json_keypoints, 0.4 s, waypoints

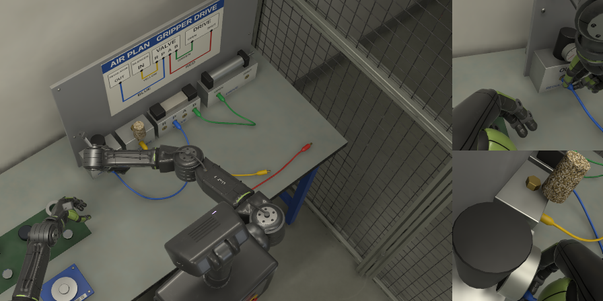R 608 -89 58, 17 18 -97, -13 -97 -20, 9, tips 14 36 124, 24 60 125, 5 59 125, -10 43 56, -22 41 51. L 516 89 124, -27 -60 -76, -96 20 19, 30, tips 15 -24 124, 24 -69 125, 6 -69 125, -10 -40 66, -21 -39 60. Base. Camera -228 342 1856, 30 -38 -88, -70 -71 6
{"right": {"points": [587.4, -110.6, 174.7, 609.6, -75.5, 61.2, 606.0, -103.3, 55.5], "thumb": [14.1, 35.9, 123.6], "index": [23.6, 59.6, 125.2], "middle": [5.1, 59.5, 124.7], "ring": [-10.1, 42.6, 55.8], "little": [-22.0, 41.5, 50.7]}, "left": {"points": [547.7, 160.6, 215.1, 491.6, 93.8, 129.0, 539.4, 84.1, 119.7], "thumb": [14.7, -24.4, 124.0], "index": [24.2, -69.0, 125.4], "middle": [6.3, -69.2, 125.3], "ring": [-9.9, -40.3, 66.1], "little": [-21.4, -39.3, 59.6]}, "base": [0.0, 0.0, 0.000]}

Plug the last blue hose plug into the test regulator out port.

{"right": {"points": [597.4, -123.2, 173.0, 621.0, -81.5, 62.5, 618.5, -100.5, 56.7], "thumb": [18.1, 63.0, 111.4], "index": [21.1, 46.5, 120.3], "middle": [5.2, 45.6, 118.0], "ring": [-10.7, 42.2, 56.3], "little": [-21.2, 40.7, 51.4]}, "left": {"points": [547.9, 160.6, 215.0, 491.7, 94.0, 128.8, 539.5, 84.3, 119.5], "thumb": [14.5, -23.8, 124.1], "middle": [6.8, -69.8, 125.0], "ring": [-9.9, -40.3, 66.2], "little": [-20.7, -39.1, 59.1]}, "base": [-0.2, 0.0, 0.000]}
